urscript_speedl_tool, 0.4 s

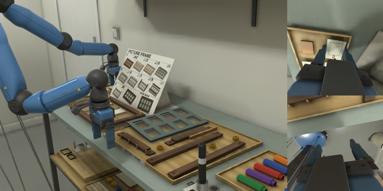R -171 529 1116, 0 100 0, 56 0 -83, 94. L -205 592 2010, 1 100 0, 62 0 -79, 55. Base. Camera 1470, -2 31 95, 100 5 0

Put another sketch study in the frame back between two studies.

speedl(in_tool([0.000, 0.000, 0.000, 0.00, 0.00, 0.00]), a=5) # right
rq_move(0) # right
speedl(in_tool([-0.006, 0.004, -0.050, 0.01, -0.02, 0.00]), a=5) # left
rq_move(121) # left
set_base([0.000, 0.000, 0.000])
